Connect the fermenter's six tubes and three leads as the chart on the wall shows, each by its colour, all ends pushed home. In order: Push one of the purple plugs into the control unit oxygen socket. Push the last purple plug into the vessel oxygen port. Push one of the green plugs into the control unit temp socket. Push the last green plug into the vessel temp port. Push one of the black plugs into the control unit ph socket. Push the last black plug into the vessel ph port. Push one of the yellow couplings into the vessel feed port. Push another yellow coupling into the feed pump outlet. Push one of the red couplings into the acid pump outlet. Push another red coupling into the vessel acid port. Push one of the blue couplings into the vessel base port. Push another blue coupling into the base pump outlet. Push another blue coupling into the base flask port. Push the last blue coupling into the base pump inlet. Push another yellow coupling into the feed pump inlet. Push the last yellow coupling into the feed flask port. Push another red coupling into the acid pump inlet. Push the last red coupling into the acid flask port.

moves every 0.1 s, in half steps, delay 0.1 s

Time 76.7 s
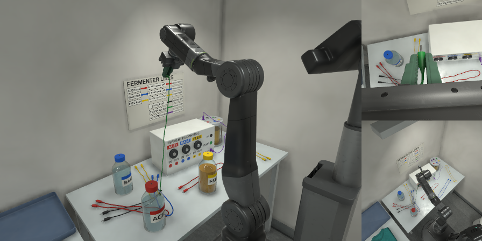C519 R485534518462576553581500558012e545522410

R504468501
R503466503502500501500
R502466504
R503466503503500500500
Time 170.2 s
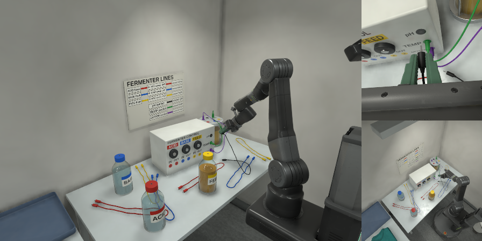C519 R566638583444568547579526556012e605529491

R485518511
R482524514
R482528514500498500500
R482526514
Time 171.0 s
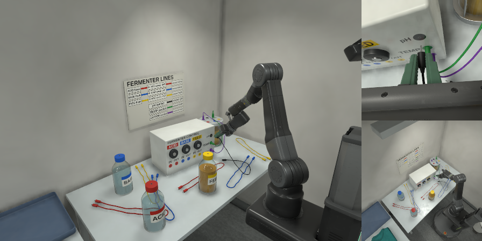C519 R559648590444568547578526556012e600534503

R488502511
R492500506
R496498505
hold
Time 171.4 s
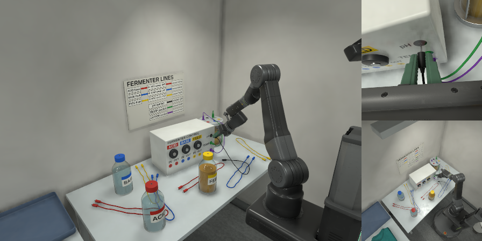C519 R557648592444568546578526556012e599536505

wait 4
R500500497
R497502497
hold
hold
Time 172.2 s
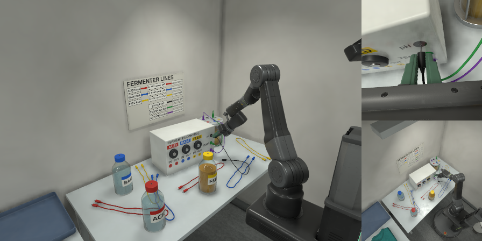C519 R556649592444568546578526556012e599536505

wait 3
R497498500
R496498502
R495498503
R495496503
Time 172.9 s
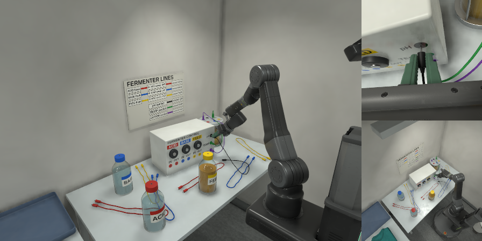C519 R556649593444568546578526556012e598536505

R496498505
R495498506
hold
hold
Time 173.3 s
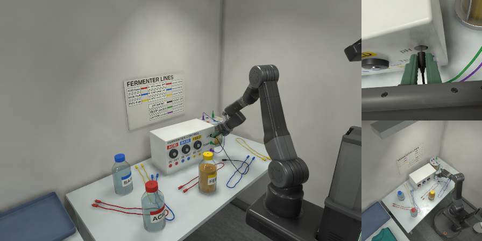C519 R555648594444569546578526557012e598536506

hold
R497498503
R496496505
R495498506
R494498510
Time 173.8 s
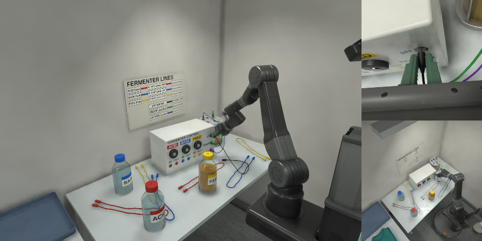C519 R555648594444569546578526556012e598537506

R492498512
R492498515
R492498512503502500500
hold
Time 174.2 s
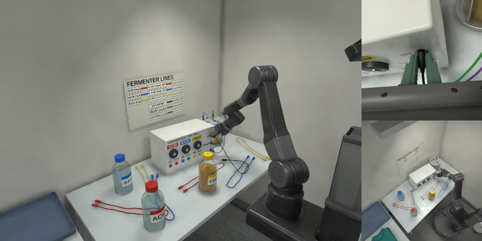C519 R554648595444569545578526557012e597537507

R496498507
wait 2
R499498504
R501498498
R504500495
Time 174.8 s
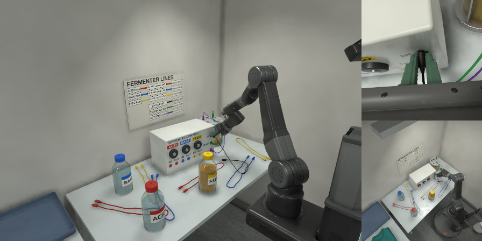C519 R554648595444569546578526557012e597537507

R505500491
R506500490
hold
hold
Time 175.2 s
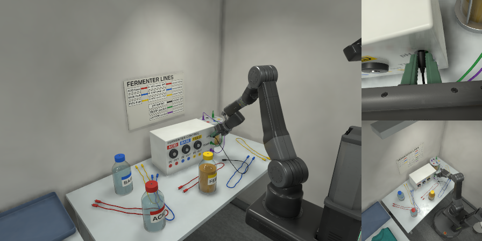C519 R554648595444568547578526556012e598537506

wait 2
R504500495498500499515
R503500497
hold
R503500497
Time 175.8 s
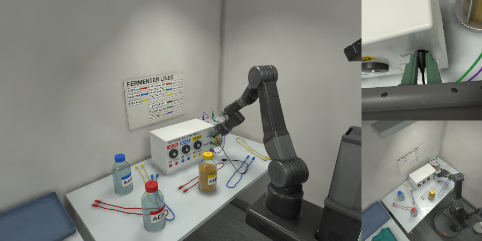C519 R554648595444568547578526556013e597537507

hold
hold
hold
hold
hold
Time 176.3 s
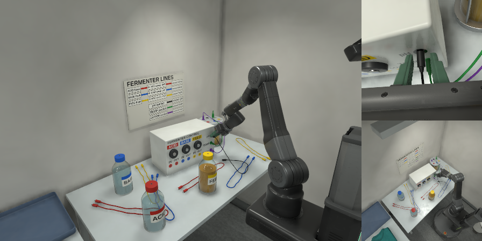C519 R554649595444568547579526556027e597537507

R502494494
R507488492
R513476488
R520468480
R525464474
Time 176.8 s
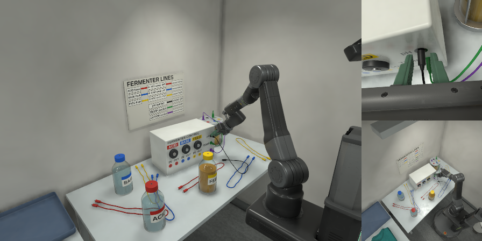C519 R556645593444568547579526556027e599534502

R528464474500498500500
R528470480501492498500
R530482484504486498500
R534498492504480498500
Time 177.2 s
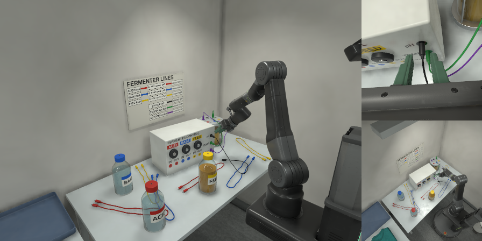C519 R563638588443568545576525560027e604531496

R535508499505474497500
R537512506508468497500
R536514508507466498500
R537514506507466498500
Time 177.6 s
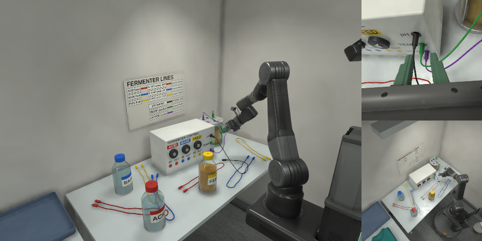C519 R571640589435567536562520576027e609534503

R539514505508466497500
R538514502508468497500
R540514500508468497500
R540514500508466497500
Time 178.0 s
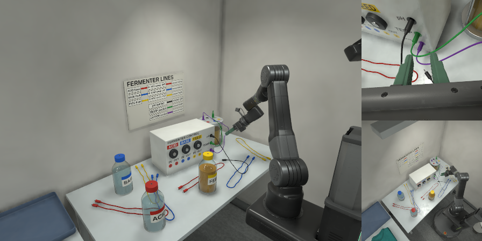C519 R579644590429567522541514590027e613538512

R537516500507466495500
R531526501507468495500
R528538498508468497500
R524558494508468497500
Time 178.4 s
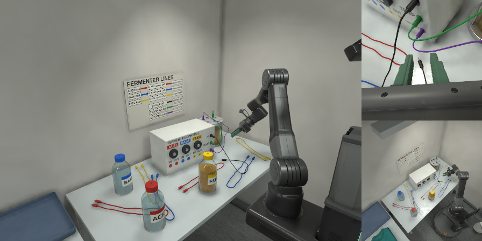C519 R587649591428569507517507598027e617545521

R519572490508468497500
R511574491507470498500
R507566492505476497500
R502550494505484497500
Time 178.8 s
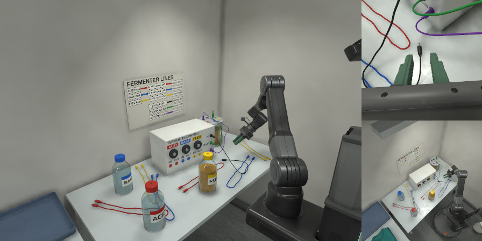C519 R591665590429570494493502600027e618555532

R501530493504490498500
R501512493501494498500
R501502496500498500500
hold
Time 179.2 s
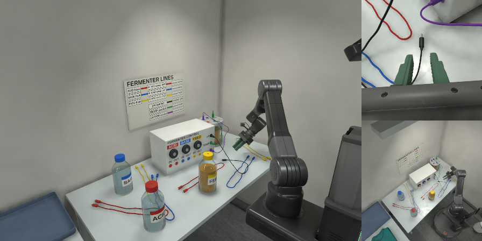C519 R591671589430571490486500599027e618558534

hold
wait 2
R495502496
R488510495500502500500
R480520493500504500500
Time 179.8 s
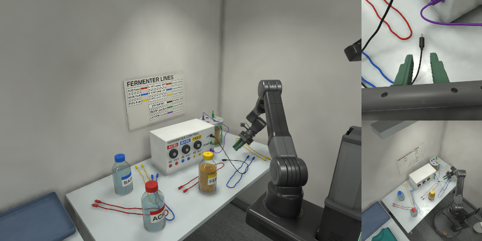C519 R591671589430571490487500599027e618558535

R471528493500506500500
R464534492500506500500
R457540491500506500500
R457542491501506498500
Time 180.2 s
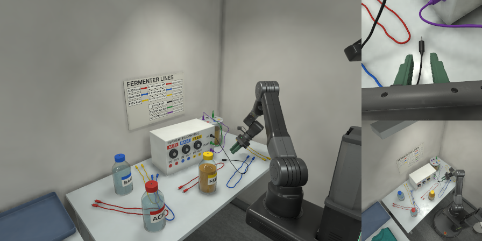C519 R584678587429570493491500600027e614561537

R461538490501506498500
R468532491500506500500
R473528495
R480522496
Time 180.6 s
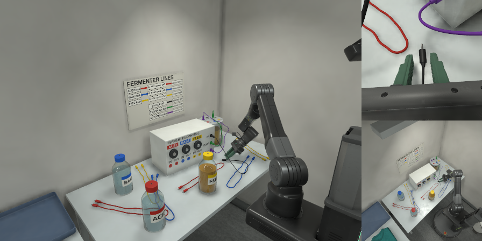C519 R576687586430571496495500600027e609565540

R486514498
R493508499
R497504497
R498500499
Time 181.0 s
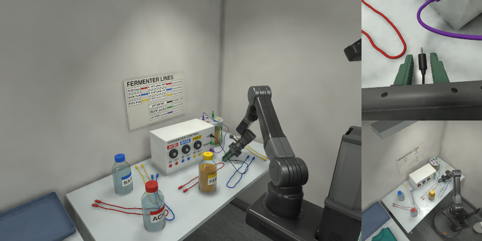C519 R573690586429571496495500600027e608567541

R498500499500502500500
hold
hold
hold
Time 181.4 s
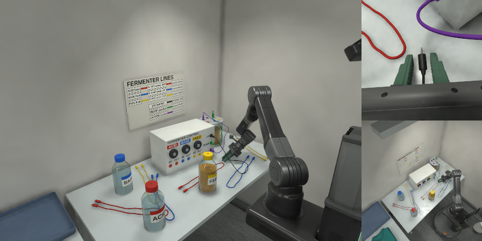C519 R573690586429571497496500600027e608567541

R504500498
R507498501
hold
hold
hold
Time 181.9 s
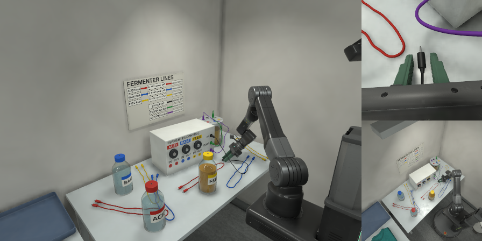C519 R574690586429571497496500600027e609567542

R500498497501500498473
hold
hold
hold
hold
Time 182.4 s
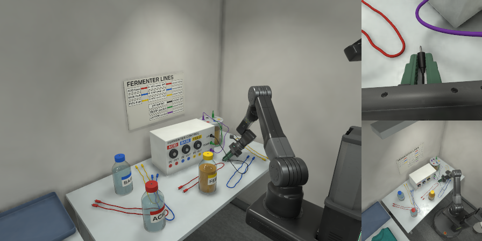C519 R574690586430571497496500600012e608567541

hold
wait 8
R503496497
R504492498
R507482498
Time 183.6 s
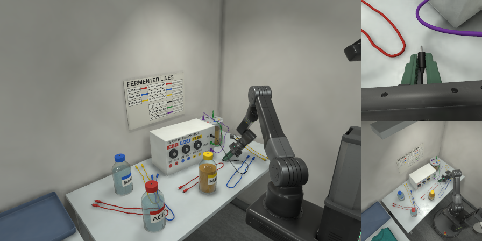C519 R574690586430571497496500600012e609566541

R510474498503498500500
R513466501504496498500
R514458505504494495500
R519448503507492492500
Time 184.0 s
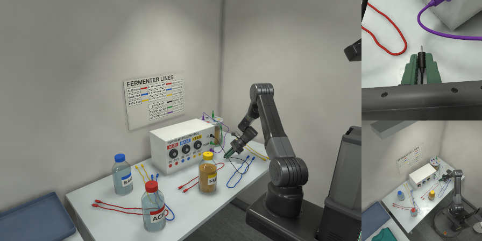C519 R577683587431572497493498600012e610561537

R523442504509492492500
R526436507509490492500
R527434508511490491500
R528434511512488489500
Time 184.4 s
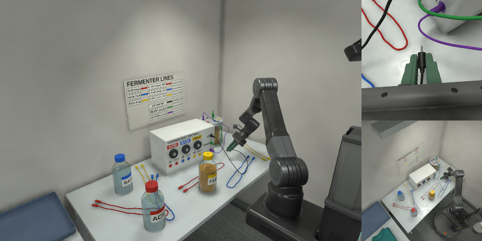C519 R583669589436577498486491599012e611553529

R525438514514486491500
R517444517515486489500
R511450518516486488500
R504450522518484486500
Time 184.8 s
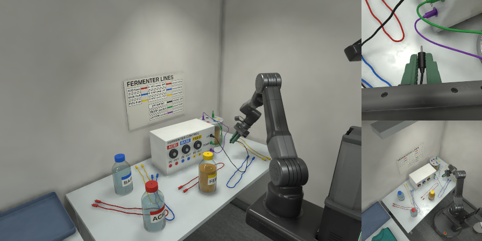C519 R587657593443582500474482595012e611547523

R499450526518482486500
R495454527517482483500
R495456530519482485500
R495454527519482485500
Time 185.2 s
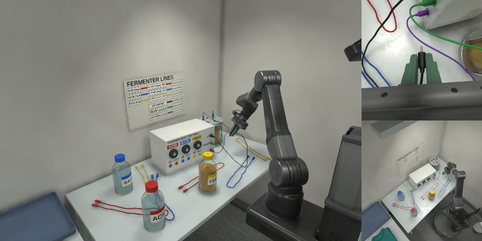C519 R586646600452588505459473587012e608544519

R494452524519482485500
R494452524520482486500
R496454523520482486500
R494454524520482483500
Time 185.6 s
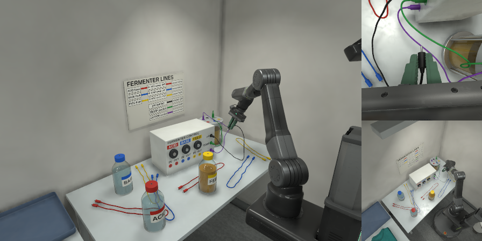C519 R585636606462592512444467575012e605541515

R493452526520482483500
R495452527519482485500
R496454529519482485500
R493458529519482485500
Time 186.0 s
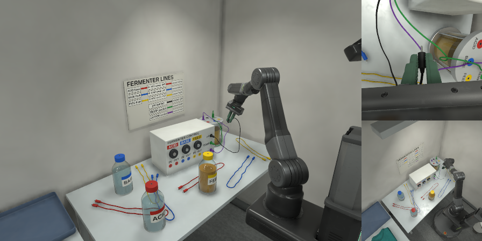C519 R584626613471593520429465561012e602540513

R491464529519482485500
R485472532520482486500
R481480537520482486500
R478486540519482485500
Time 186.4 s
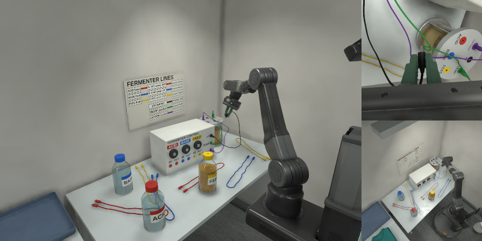C519 R581620620478593530418466545012e599541513

R474490544519482485500
R472494544522482484500
R472496544522482484500
R473496543520482486500
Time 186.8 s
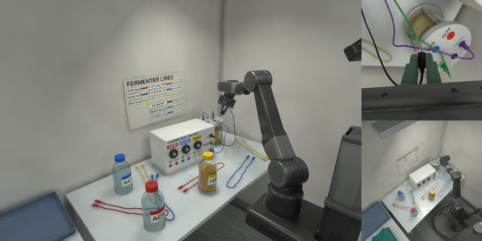C519 R575619631484590541409471528012e594544517

R473498543519482485500
R472498544519482485500
R472498544520482486500
R470496546520482486500
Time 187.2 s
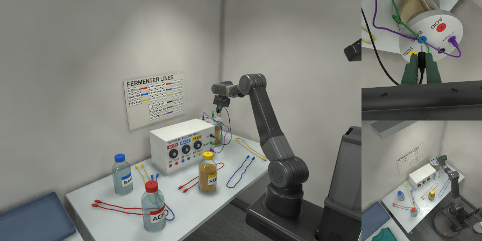C519 R569619642488585552403479511012e590549522

R468492546522482484500
R469494547522482484500
R472496544519482485500
R473496540518484486500
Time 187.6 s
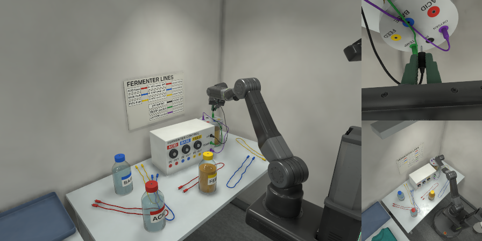C519 R562619652489578562401490495012e585555527

R474494536518486489500
R478494528515488489500
R486496519511490491500
R491496513507492495500
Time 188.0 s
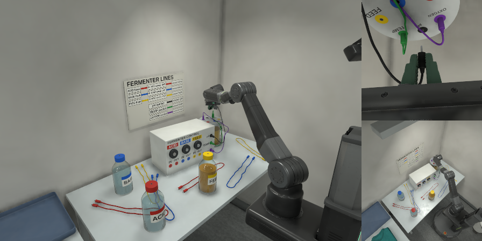C519 R557618660489572569401500485012e583560530

R495498506505496497500
hold
hold
R500496497
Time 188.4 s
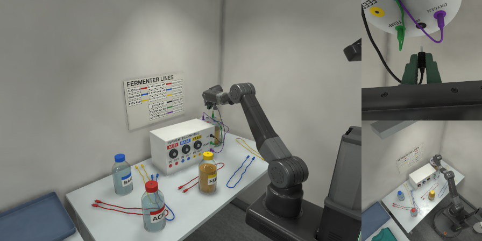C519 R556618661489570570401502483012e582561530

hold
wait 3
R500500500
R500502503
R498506509
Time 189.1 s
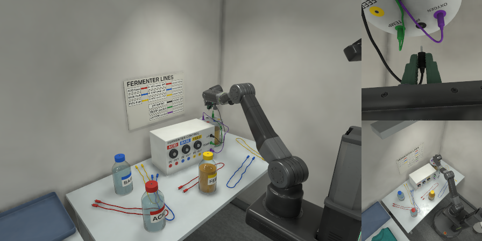C519 R556619661489570570401502483012e582562531

R497506516
R497510521
R499512523
R496514523
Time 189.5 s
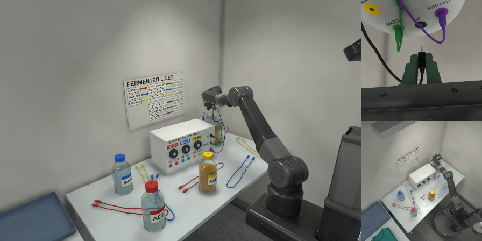C519 R556621666489570570401501483012e581567535

R496514523
R496518520
R498520514
R499520507
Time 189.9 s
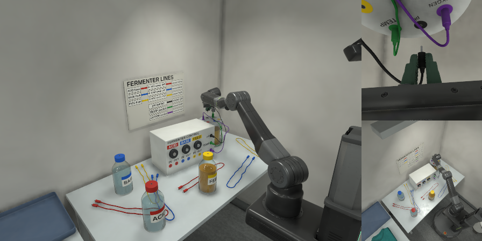C519 R555626671489570570401502483012e580574540

R500520503
R500514500
R501508496
hold
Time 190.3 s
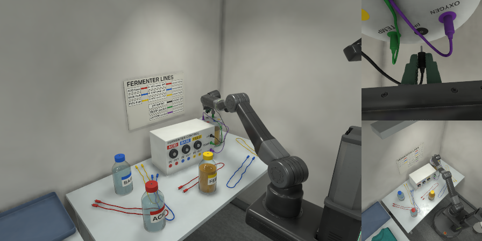C519 R555630672489570570401502483012e579576541

hold
R500498497
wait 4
R498504496
R495510496
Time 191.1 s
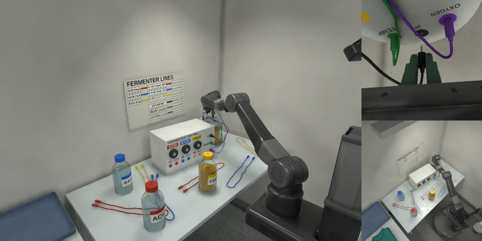C519 R555630672489570570401501483012e579576541

R497512497
R500512497
R500514497
R498512496
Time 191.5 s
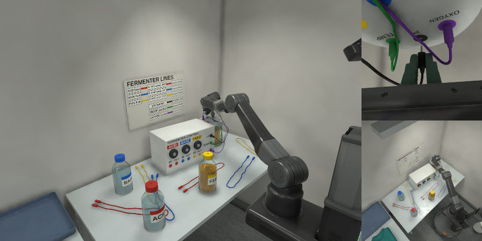C519 R555633672489570570401501483012e579577541

R498506496
hold
hold
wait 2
R498498499
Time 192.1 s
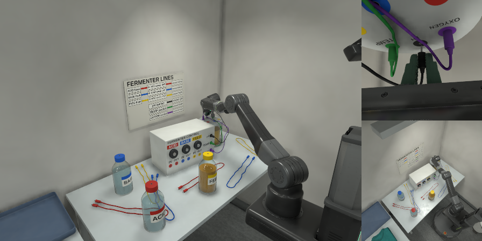C519 R554635672489570570401501483012e579577541

R500498500
hold
hold
hold
hold
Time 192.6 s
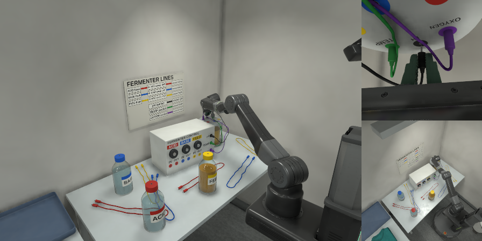C519 R554635672489570570401501483012e579578542

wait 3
R500496497
hold
hold
R500500497
R501504496
R501508496
R501506496
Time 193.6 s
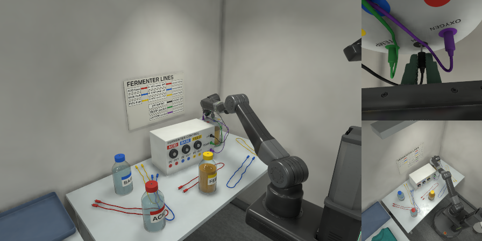C519 R554636672489570570401502483012e579578542

R500508497
R500506497
hold
hold
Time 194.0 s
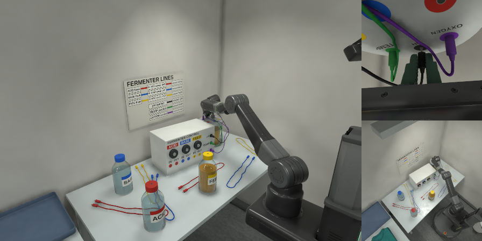C519 R555637672489570571401502483012e579578542

hold
R500508497
R500512497
R500514497
R500514497
R500518497
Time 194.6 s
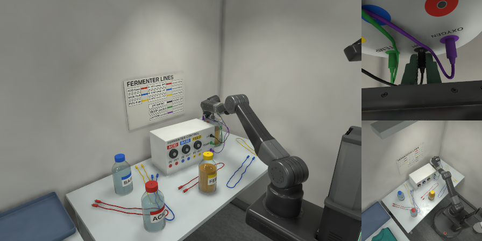C519 R555638672489569571401502483012e579578542

R500520497
R500520497
hold
hold
